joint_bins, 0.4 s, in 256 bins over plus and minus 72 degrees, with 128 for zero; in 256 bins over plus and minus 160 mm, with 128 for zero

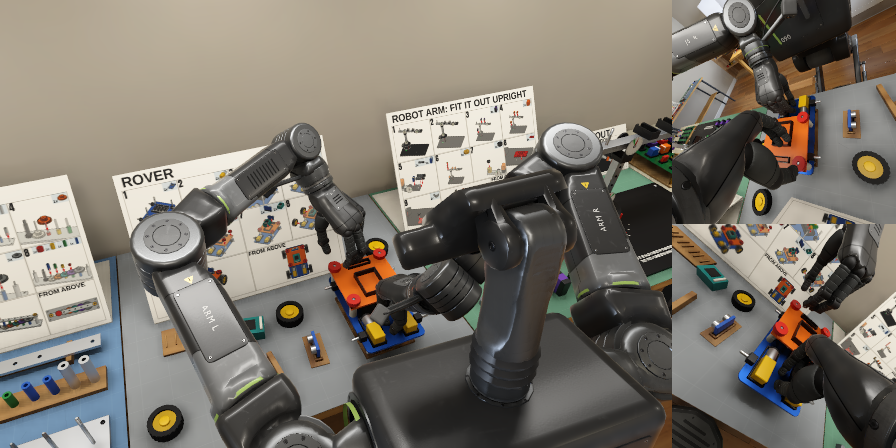R joints 122 17 -100 141 67 -88 118, 329 -11 65, 0 1 -100, 99 15 1, 0, tips 14 36 125, 16 58 126, 6 44 74, -9 40 67, -21 39 60. L joints 114 22 -95 75 140 -94 -89, 465 47 135, 0 0 -100, 81 59 -1, 37, tips 15 -21 124, 24 -73 125, 6 -73 125, -10 -40 66, -21 -39 60. Torso joints 181. Base. Camera -156 249 758, 73 -23 -64, -30 -95 0

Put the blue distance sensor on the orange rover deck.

128 128 128 128 128 128 128 9 129 129 127 128 128 128 128 128 128 128 128 128 128 128 128 133 154 124 157 125 147 151 83 128 126 128 128 129 128 128 129 128 128 128 128 129 128 128 128 128 128 128
